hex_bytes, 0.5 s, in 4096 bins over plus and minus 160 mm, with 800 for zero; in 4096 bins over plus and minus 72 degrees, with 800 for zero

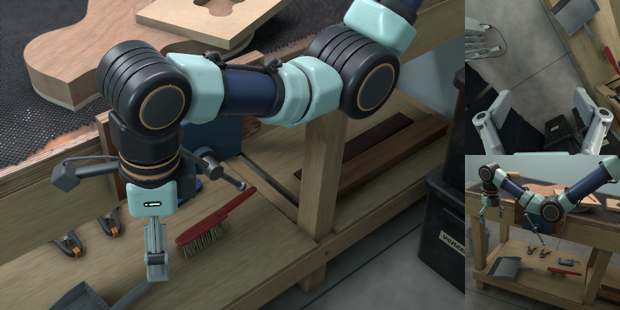R -99 526 446, -5 100 4, -11 -4 99, 91. Base. Camera 1414, -1 65 76, 100 1 0

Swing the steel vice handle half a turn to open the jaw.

5CDB13A605BB9E98842E7800800800
